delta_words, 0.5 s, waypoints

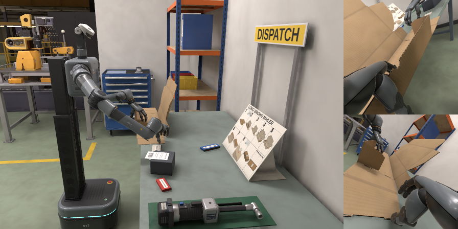R -62 636 1451, 8 94 32, 27 -33 90, 52, tips 17 12 124, 27 81 125, 6 81 124, -16 81 120. L -265 656 1837, 0 100 -2, -91 1 42, 96, tips 17 12 122, 29 -106 123, 6 -114 123, -18 -107 121. Base. Camera 1522, 0 31 95, 100 -1 0

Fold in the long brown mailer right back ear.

R right 75 down 8 away 52 tipnear 7 cw 6 tipleft 2t500500500i500500500m500501500r500500501 L left 3 down 11 away 1 tipaway 1 tipleft 3 close 4t500500500i500500500m500521504r500500500 B500500500
